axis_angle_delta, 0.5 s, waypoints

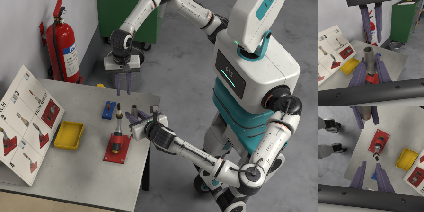R 513 -167 292, -1 0 -100, 95 -30 -1, 29. L 524 -47 287, 9 -90 -42, -99 -10 0, 26. Base. Camera 915 984 1516, -30 -61 -73, -91 41 3

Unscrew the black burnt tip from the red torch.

right position: 2.4 0.0 -3.0; rotation: -0.02 -0.13 -0.99 6.8
left rotation: -0.77 -0.40 -0.50 0.9; gripper: 0.0
base: 0.0 0.0 0.0
